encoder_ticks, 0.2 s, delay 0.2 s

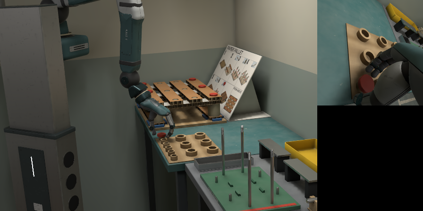R joints 88 68 119 -44 0, 91 -436 19, 0 0 -100, 4 -100 0, 47, tips 15 15 124, 21 77 125, 4 77 126. Torso joints 868. Base. Camera -1341 -1272 563, 83 49 -25, 49 -87 -6
3047,2817,3404,1551,2046,47,15,15,124,21,77,125,4,77,126,868,0,0,2048

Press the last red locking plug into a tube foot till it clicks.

3049,2818,3400,1553,2045,13,15,31,124,21,62,125,4,61,125,868,0,0,2048
